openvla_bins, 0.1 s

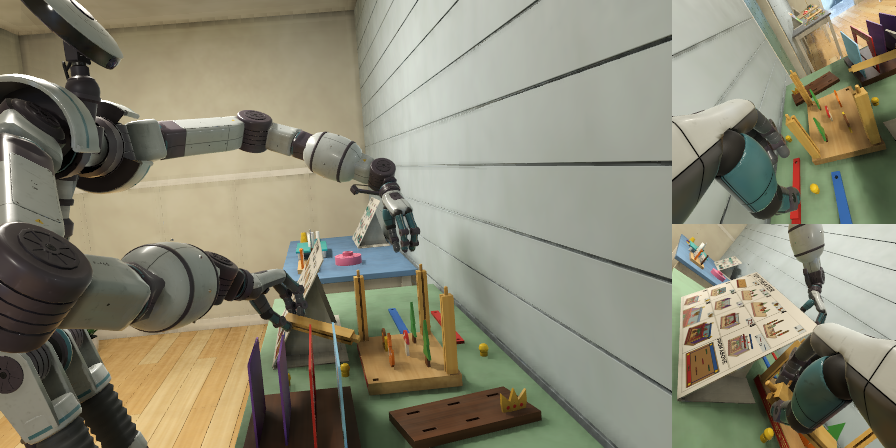R -105 213 1218, 48 78 40, 40 -60 69, 18, tips 22 38 153, 30 77 155, 6 77 155. L 190 62 1546, 13 99 -2, -33 6 94, 44, tips 21 -25 153, 29 -90 154, 6 -90 154. Base. Camera 1252, -9 -99 -11

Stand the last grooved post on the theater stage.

130 124 129 137 136 129 7 128 128 128 128 128 128 128 128 128 128 128 128 128 128 128 95 128 128 128 128 128 128 128 128 128 128 128 128
